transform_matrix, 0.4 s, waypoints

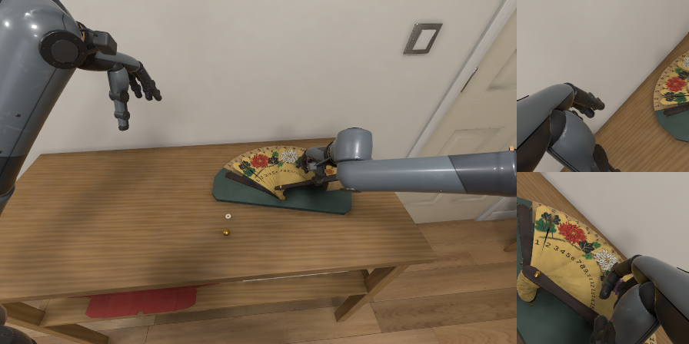R 627 -80 83, 0 0 -100, 92 40 0, 11, tips 17 27 108, 26 66 109, 6 44 75, -13 40 67. L 515 319 345, 0 0 -100, -100 0 0, 96, tips 17 13 122, 29 -106 123, 6 -107 125, -18 -107 121. Base. Head 8 45. Camera 130 11 586, 70 10 -71, 14 -99 0
right matrix: -0.396 0.918 -0.001 0.627 0.918 0.396 0.000 -0.080 0.000 -0.001 -1.000 0.083; gripper: 0.011; thumb: 0.017 0.027 0.108; index: 0.026 0.066 0.109; middle: 0.006 0.044 0.075; ring: -0.013 0.040 0.067
left matrix: 0.000 -1.000 -0.001 0.515 -1.000 0.000 0.000 0.319 0.000 0.001 -1.000 0.345; gripper: 0.096; thumb: 0.017 0.013 0.122; index: 0.029 -0.106 0.123; middle: 0.006 -0.107 0.125; ring: -0.018 -0.107 0.121
base: 0.000 0.000 0.000
head: 0.145 0.791

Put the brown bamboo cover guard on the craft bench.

right matrix: -0.386 0.923 -0.001 0.628 0.923 0.386 0.001 -0.081 0.001 -0.001 -1.000 0.056; thumb: 0.017 0.027 0.107
left matrix: 0.000 -1.000 -0.001 0.516 -1.000 0.000 0.000 0.319 0.000 0.001 -1.000 0.345
